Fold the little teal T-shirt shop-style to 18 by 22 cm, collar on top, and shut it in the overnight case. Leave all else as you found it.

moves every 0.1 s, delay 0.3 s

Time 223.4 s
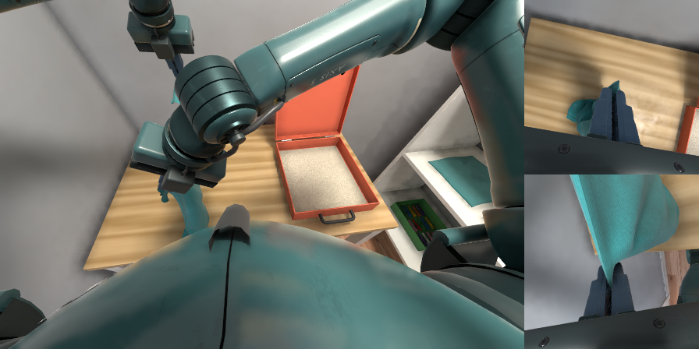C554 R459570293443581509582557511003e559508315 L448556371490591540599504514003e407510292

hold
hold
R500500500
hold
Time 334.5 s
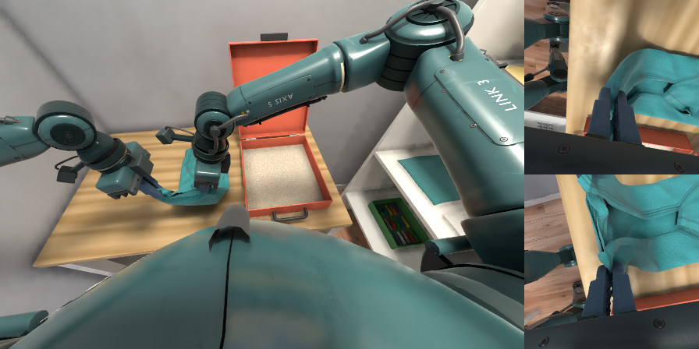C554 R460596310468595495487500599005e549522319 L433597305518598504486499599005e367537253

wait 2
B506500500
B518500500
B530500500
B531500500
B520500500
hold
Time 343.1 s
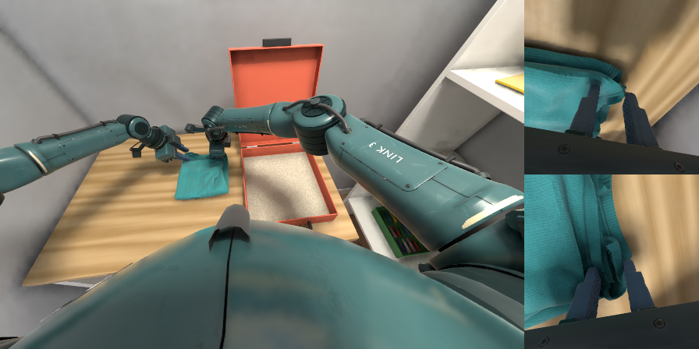C554 R453627371480593530493468595028e523550313 L425624366526589538475468592028e384553278

R500492502 L501492498501499500500
R500490501502500501500 L500492497502499500500
R499488501 L500491497
R498486500502501500500 L500490497502500500500
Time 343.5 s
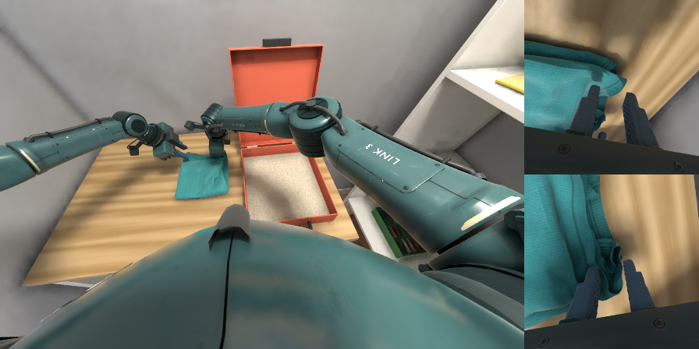C554 R453624373480592532493466594028e522549313 L425620366526588540474466591028e383552277

R498486499 L500490498
R499491500501500500500 L500494498
hold
L500500500
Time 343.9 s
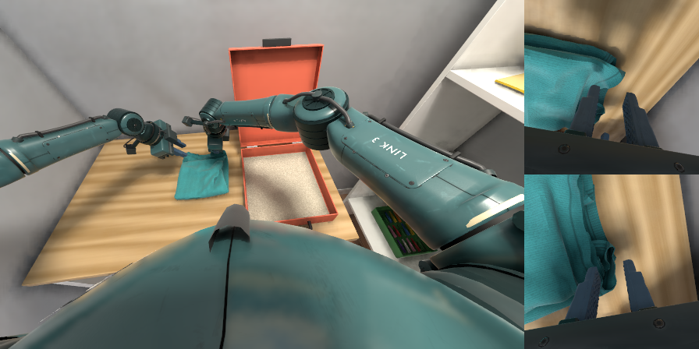C554 R452620373480591535494463593028e524545314 L425617364526587542474464590028e381550275

R500500500
R500499497499500500518 L500500498500500501518
R502498483497500501500 L503501486498500501500
R504497467495499501500e520481509 L505502473495501501500e491493490
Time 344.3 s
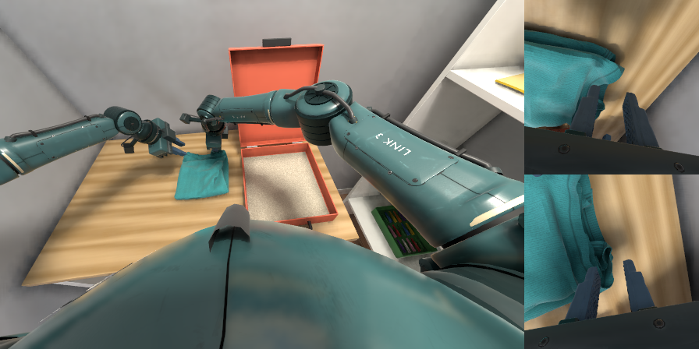C554 R452618373479591535494463593028e524544314 L425616364526587542474464590028e381550275

R506497460494499502500 L505501468494502502500e490491489
R505499460494499502500 L505501469494502502500
R505500464494499501500 L505501470494502502500
R505500467494499501500 L505501471495502501500
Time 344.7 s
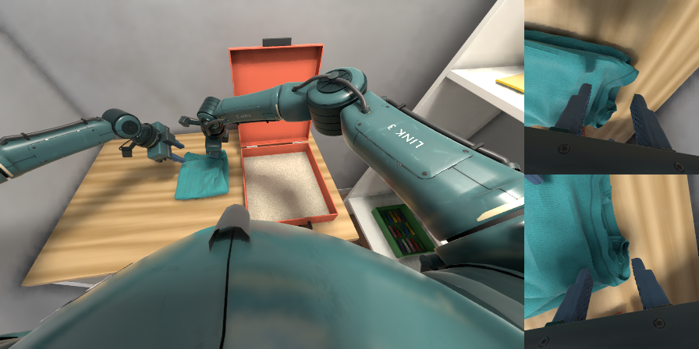C554 R454616360477593529494469595046e531538317 L426616354524590536476469592046e378547272

R505500471495499502500 L504501473495501501500
R504501474495499502500 L504502474495501502500
R504502477495499502500 L504503475495502502500
R504503478495499501500 L504504477495502502500
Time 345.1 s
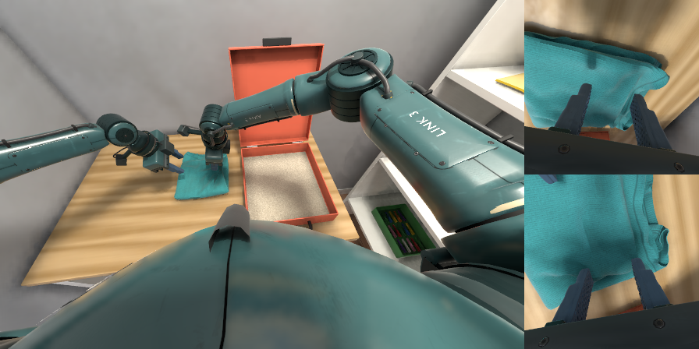C554 R456617347474594522493476597046e537534319 L428616342523593529478476595046e375546267

R503503478496498501500 L504505478495501501500
R503503480496498501500 L504504481496501501500
R503504484497499501500 L503504483497501501500
R503505486497500501500 L504504486498501501500
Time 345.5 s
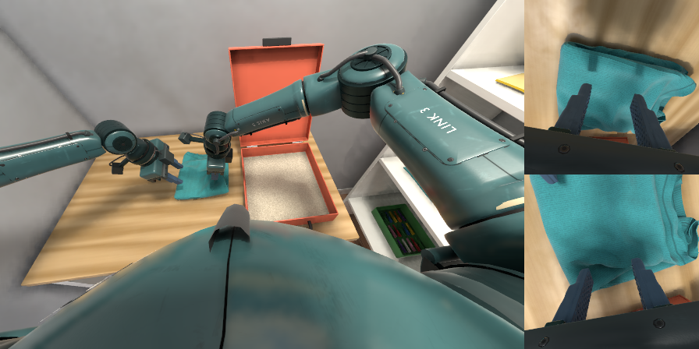C554 R457618339472595516492481598046e540534320 L430618334521595523481481596046e373546264

R502507489497500500500 L503505489498500500500
R501508491 L501507491498500500500e500498500
R500510494499499500500 L501509492
R500510495499499500500 L501509494
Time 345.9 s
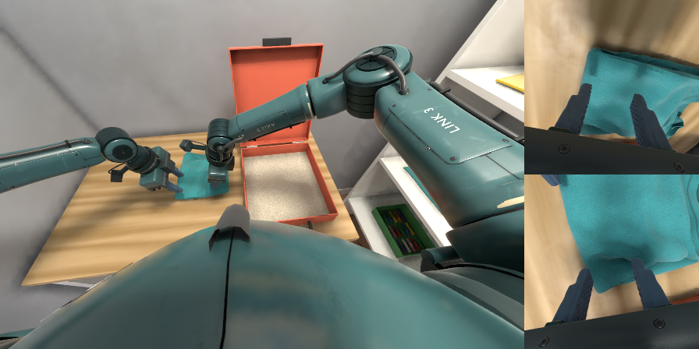C554 R458620333471595512492485599046e542535320 L431619328521596520482484597046e372546263

R500507498 L501507496499500500500
L500503499
hold
hold
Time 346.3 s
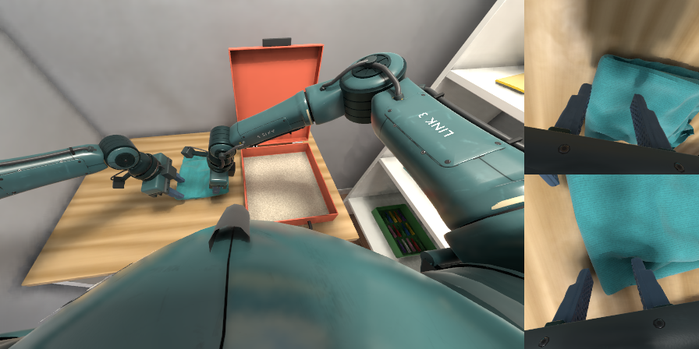C554 R458624331471595510491487599046e542537320 L432623325521596518482485597046e372546262

R501504499500500500497 L500504500500500500497
R501508499500500500507 L500509500
R501511499 L499511499
R500511498 L499511500
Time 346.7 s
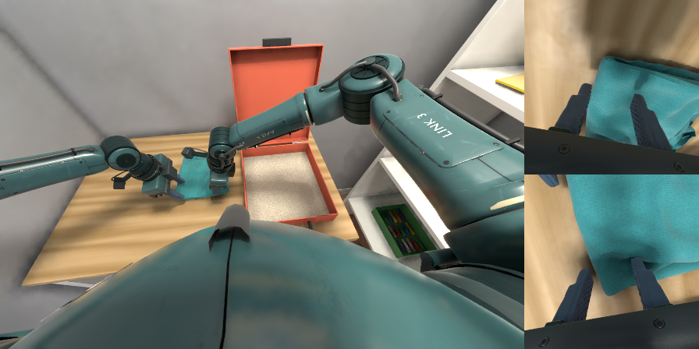C554 R459624331471595510491487599046e542537320 L432624325521596518482485597043e372547263

R500511498501500500500 L499511500501500500500
R500511499 L500511500
R501511499 L500511500
R501510499 L500510500
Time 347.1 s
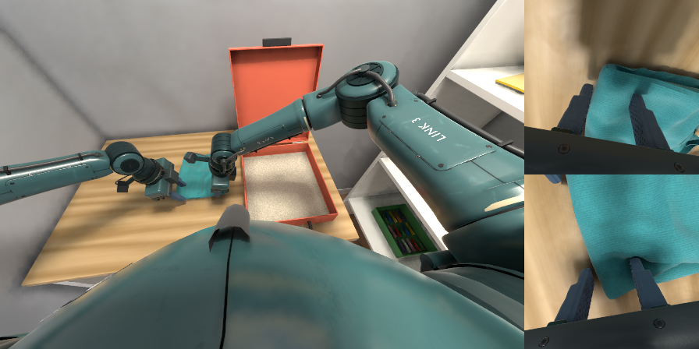C554 R459629330471595510491486599043e541540320 L431628325521596519482485597043e373548263

R500507499
hold
L500501500
hold
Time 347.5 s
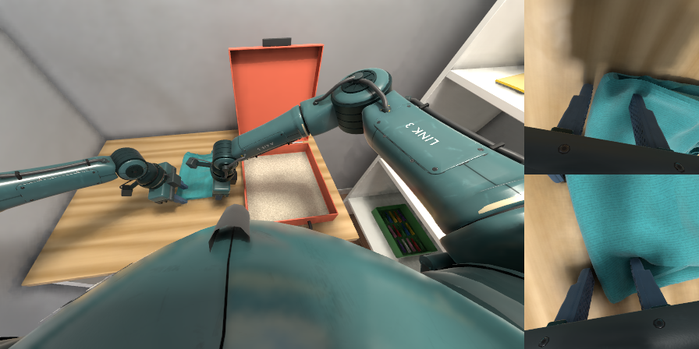C554 R459632330471595511491486599043e540542319 L431632325521596519482485597043e373550263

R500501500500500500489 L500502500500500500489
R499502502502501501500 L500502503502499500500
R498502504503502501500 L501502505504499500500
R498502503502501500500 L501502503503499500497
R499502501501500500500
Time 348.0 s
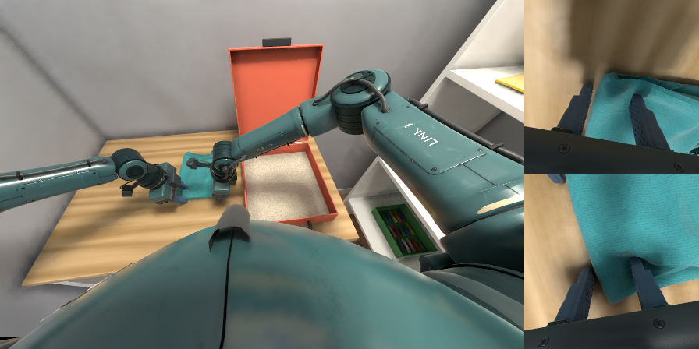C554 R459632330471595512491485598038e540542320 L431632325520596520482484597037e373550263

hold
R500502500
hold
hold
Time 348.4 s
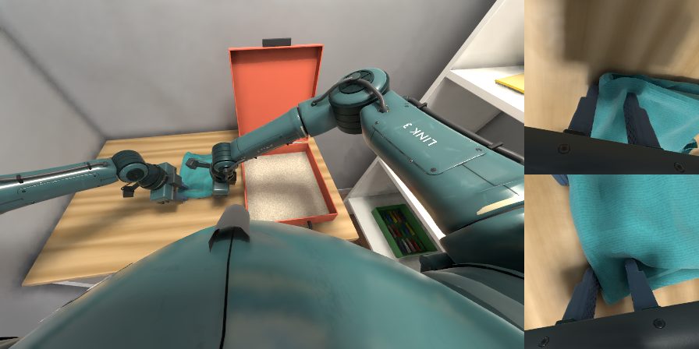C553 R458632331471594516492481598032e539542320 L432632326520595524481480596030e373551263

R500503503502501500490e496497499 L500502503502500500490
R500503505505502500500 L499502505505499501500
R500503505 L499503505
R500503502501500500497
R500503502500500500500
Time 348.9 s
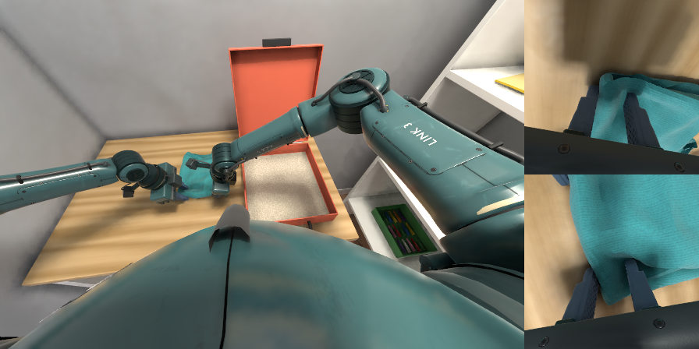C553 R458633332471594518493479598025e538541319 L431633327520595526481478596024e373551263

hold
hold
hold
R500501503500500500490 L500502502500500500490
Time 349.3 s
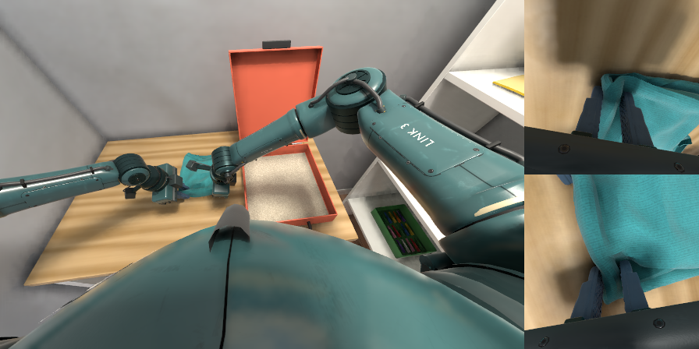C553 R458633333470593521494476597021e538542319 L431633328519594528480475595021e373551263

R500500505500500500490 L499501504500500500490
R500501505499500500494 L499501503500500500492
R500502503499501500494 L500501501499500500494
L500502501499500500495
L500502501
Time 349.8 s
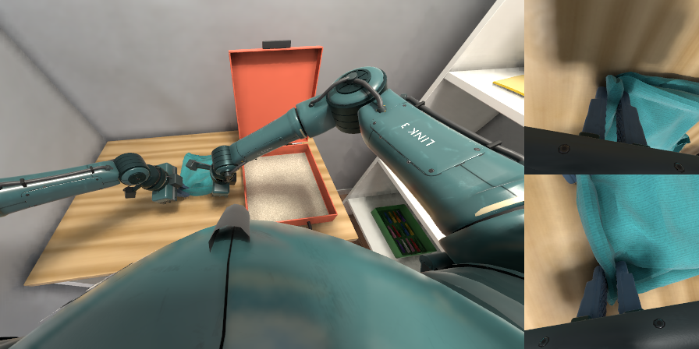C553 R458633334470593521494476597009e538541319 L431633329519594529480475595012e373551263

R501503501500500499500 L500502500500500500500
hold
hold
hold
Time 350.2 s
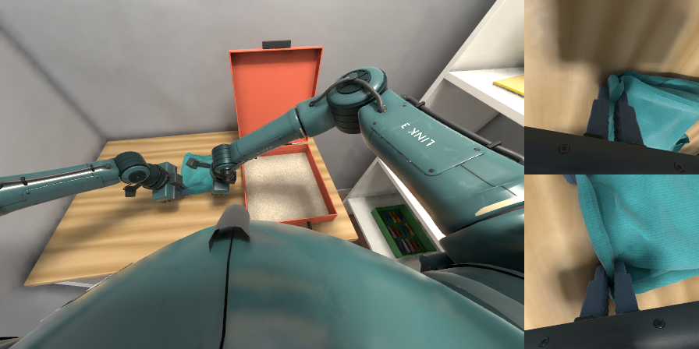C553 R458633334470593521494477597008e538541319 L431633329519594528480475595008e373551263

R501497501 L499497501
R500492502499500500500 L499491502499500500500
R500488503 L499486502
R500485502499500500500 L500485502499500500500
R501483501499499499500 L500484502498501500500
